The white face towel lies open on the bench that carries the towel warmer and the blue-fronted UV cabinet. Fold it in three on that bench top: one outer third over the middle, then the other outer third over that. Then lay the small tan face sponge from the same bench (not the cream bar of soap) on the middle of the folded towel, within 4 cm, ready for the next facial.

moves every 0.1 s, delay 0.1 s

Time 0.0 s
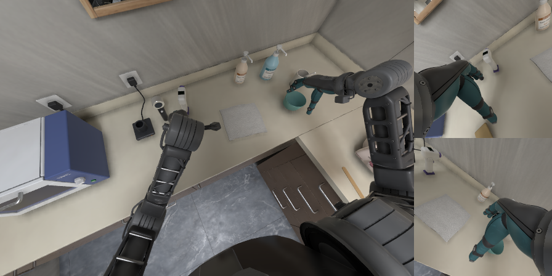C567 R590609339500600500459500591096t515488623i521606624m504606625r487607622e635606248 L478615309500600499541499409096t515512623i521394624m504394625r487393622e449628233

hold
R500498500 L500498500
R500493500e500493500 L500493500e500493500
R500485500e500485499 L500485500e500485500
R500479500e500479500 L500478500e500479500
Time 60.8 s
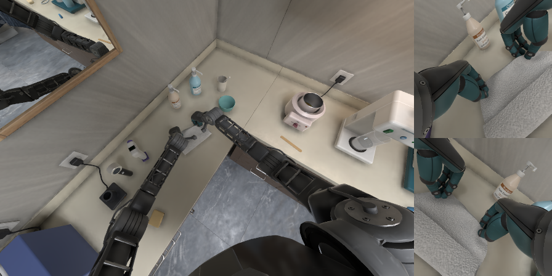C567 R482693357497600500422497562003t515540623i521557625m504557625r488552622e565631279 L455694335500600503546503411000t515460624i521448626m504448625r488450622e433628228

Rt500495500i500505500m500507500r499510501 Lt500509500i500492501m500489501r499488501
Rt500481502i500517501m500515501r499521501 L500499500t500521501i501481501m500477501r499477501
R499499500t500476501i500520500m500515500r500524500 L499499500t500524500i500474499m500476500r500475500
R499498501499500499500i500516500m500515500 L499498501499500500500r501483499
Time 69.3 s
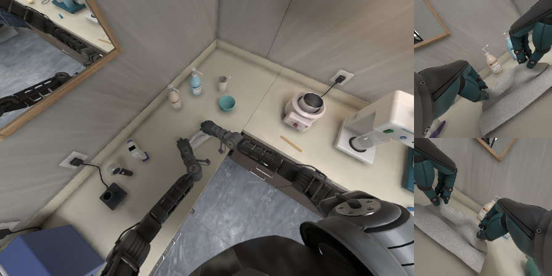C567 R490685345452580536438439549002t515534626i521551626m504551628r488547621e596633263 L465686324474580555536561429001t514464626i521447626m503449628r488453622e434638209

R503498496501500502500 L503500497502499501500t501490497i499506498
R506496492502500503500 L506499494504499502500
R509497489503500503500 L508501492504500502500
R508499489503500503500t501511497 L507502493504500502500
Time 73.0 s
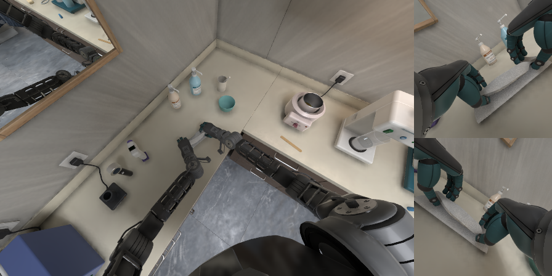C567 R492691342465590526430456556030t515524625i521569626m504567626r487569622e589638255 L466691323480590540542544421030t515476625i521431627m504433626r487433622e436638210

R500499501493501492500m500503500 L500499501491500495500
R500499501495501494500 L500500500493501496500
R499499501496500495500 L500499500494500497500
R499499501497500496500 L500499500495500498500e497497505
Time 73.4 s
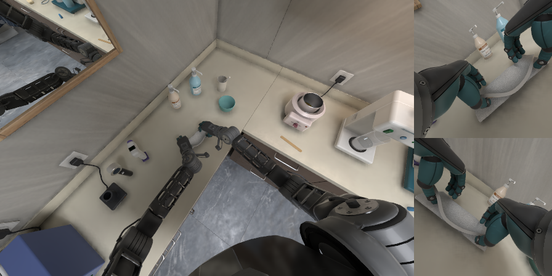C567 R492690342476596517426471560035t515522625i521572625m504572625r488572622e584639256 L466691323488596527544530415036t515479624i521428626m504428625r488428622e435637212

R499500501498500497500e493501501 L501499501497500498500
R499500500499500498500 L500500500498500499500
hold
hold
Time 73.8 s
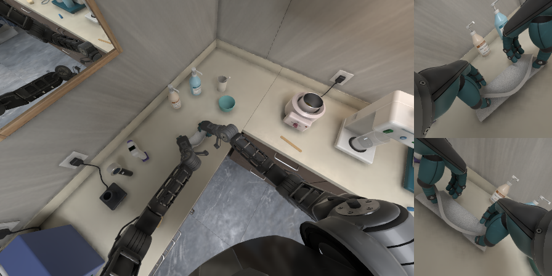C567 R492690342480597514425476561035t515522625i521572625m504572625r488572622e582640256 L466691323490597522545524414036t515479624i521428626m504428625r488428622e435636213

L500500500
hold
hold
R502500498499500500500t500495499i500505500m500505500r500505500 L501500498t500511500i500489500m500489500r500489500
R504500496498499499500 L503500496499501499500t500522500i500477500m500477500r500481500
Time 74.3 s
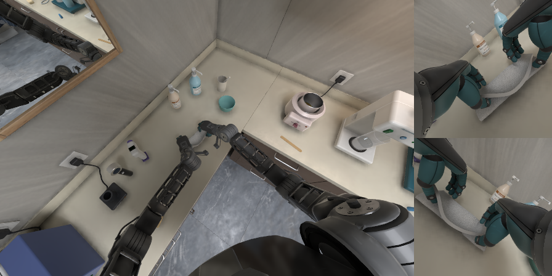C567 R492690342481597514424476561035t515522625i521572625m504572625r488572622e582640256 L466691323490597522545524414036t515479624i521428626m504428625r488428622e435636213

R505500494t500496500 L505500494498501498500t500521500m500480500r500482500
R506499493498500498500 L506499493m500487499r500486499
R507499491498500497500 L507499491497500499500
R508498490497500496500 L508498490496500498500
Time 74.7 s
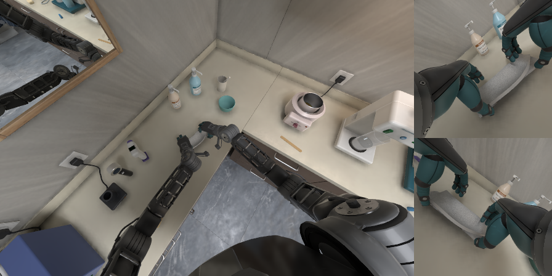C567 R494690340482598512424478561045t515517624i521576625m504577625r488577622e584640256 L468691321492598520545522413077t514499625i521407626m504407626r488410622e435637212

R508496490497500496500 L508495491495500497500
R508493491497500496500 L506493490495499497500
R508493494497501496500 L498489484494497498500
R509492498497502496500 L488485478494494497500
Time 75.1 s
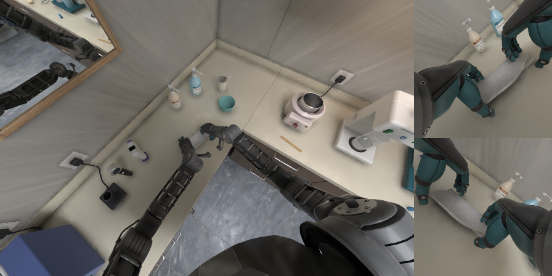C567 R497689336487599508423485562045t515517625i521576625m504577625r488577622e586639254 L471689317495599514545515412082t514502625i521405626m503405625r488405621e435637211

R510490500497502496500 L478481469493492497500e484502481
R513489501497503496500 L474480462493490497500e481502476
R516487504497504496500 L474486455494488498500e483502469
R518486505497504495500 L476493451496487498500e486502463
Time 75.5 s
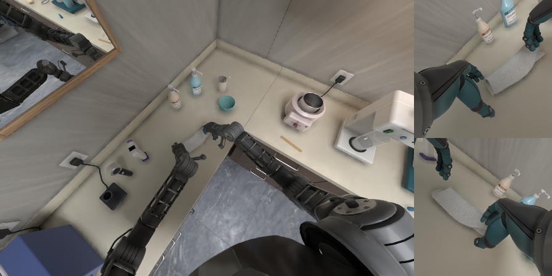C567 R502685335493600504424492564045t515517625i521576625m504577625r488577622e588639254 L465683306498600505554505416082t514501625i521405626m503405625r488405621e430638203

R519486508497504496500 L479500448497487499500e487501459
R519487510498504497500 L480503447499488500500e487499457
R520488512499504498500 L480505447500488500500e488496455
R519489511500504499500 L480506447499487500500e488492455
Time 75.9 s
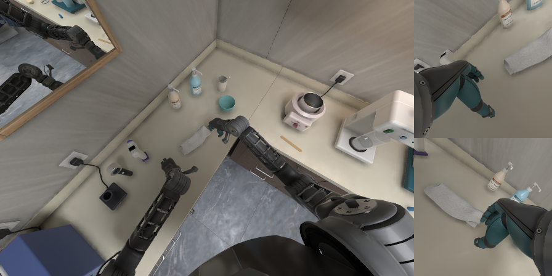C567 R511679338499600500428499569045t515517625i521576625m504577625r488577622e590637256 L455680282500600501569500428082t514501625i521405626m503405625r488405621e424638186

R518491512500504500500 L480506448499487500500
R516492512500503500500 L481505448499488501500
R514493511500503500500 L481505447500488500500
R513493510500503500500 L481505448500488500500
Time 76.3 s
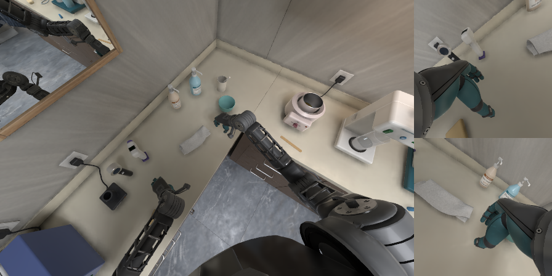C567 R518675343500600500432500573045t515517625i521576625m504577625r488577622e593636258 L446682260500600500581500442082t514501625i521405626m503405625r488405621e419634167

R513494508500503500500 L481505449499488500500e486477462
R511494508500502500500 L482505452499489500500e485476467
R509495507500502500500 L484504458500490500500e487477472
R508495506 L487504464500492501500e490479477
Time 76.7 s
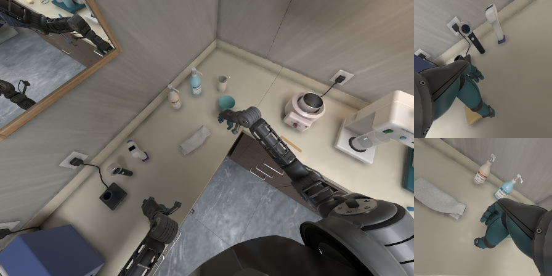C567 R523672346500600500435500576045t515517625i521576625m504577625r488577622e596635259 L439684238501600500590500456082t514501625i521405626m503405625r488405621e413625150

R508496505500501500500 L490503473499493501500e493483484
R506497505500501500500 L493502480499495500500
R503499503 L496501489
hold
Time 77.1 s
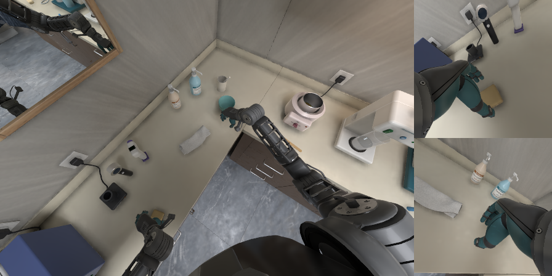C567 R526671349500600500436500577045t515517625i521576625m504577625r488577622e597634260 L434685226500600500594500466082t514501625i521405626m503405625r488405621e409617142

hold
hold
hold
L499508501500498500500
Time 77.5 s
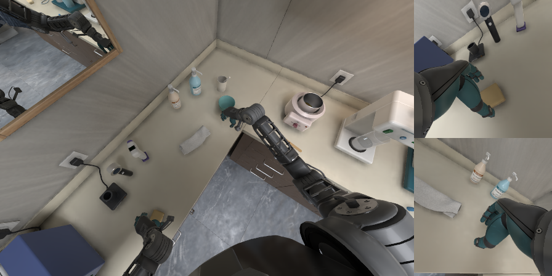C567 R527670349500600500436500577045t515517625i521576625m504577625r488577622e597634260 L434685225500600500594500466082t514501625i521405626m503405625r488405621e409616142

L499515502500497500500
L499519503
L499518502500499500500
L499516501
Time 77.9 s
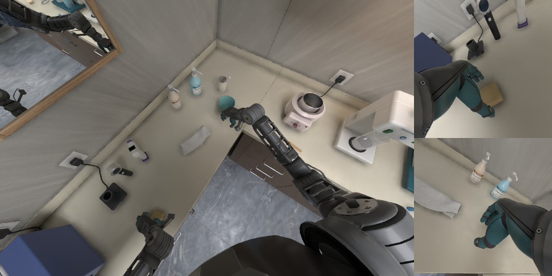C567 R527670349500600500436500577045t515517625i521576625m504577625r488577622e597634260 L433691226500600500595500469082t514501625i521405626m503405625r488405621e411619142

L500513500
hold
L500502500
hold
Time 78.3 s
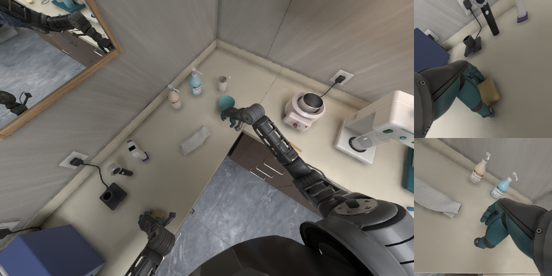C567 R527670349500600500436500577045t515517625i521576625m504577625r488577622e597634260 L433696226500600500595500469082t514501625i521405626m503405625r488405621e413620143

hold
Lt501489500i500511500m501513501r500513500
hold
Lt500490500i500510500m500512500r500512500
Lt500490500i500510500m500507500r500505500
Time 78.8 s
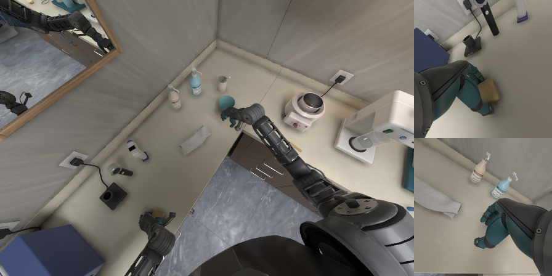C567 R527671349500600500436500577045t515517625i521576625m504577625r488577622e597634260 L433696226500600500595500469065t515494625i521414626m504414626r488414621e413620143

Lt500491500i500504500m500505500r500505500
Lt500497500i500504500m500505500r500505500
Lt500497500i500504500m500504500
Lt500497500
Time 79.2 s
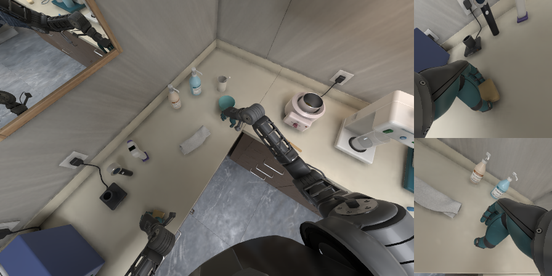C567 R527670349500600500436500577045t515517625i521576625m504577625r488577622e597634260 L433696226500600500595500469051t515486625i521420626m504421626r488421621e413620143

hold
Lt500495499
Lt500497499i500504499m500503499r500508500
Lt500493499i500507499m500504499
Lt500488499i500509499m500505499
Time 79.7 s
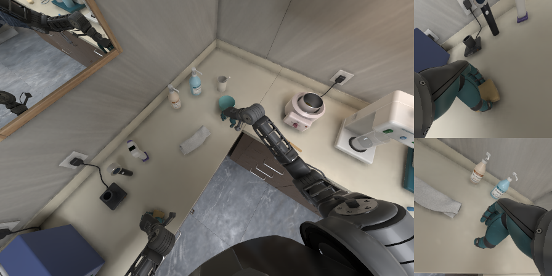C567 R527670349500600500436500577045t515517625i521576625m504577625r488577622e597634260 L433696226500600500595500469047t516486624i521423626m504423626r488424622e413620143

Lm500504499
Li500506499m500504499r500504500
Lt500494499m500504500r500505500
Lt499496499r500505500
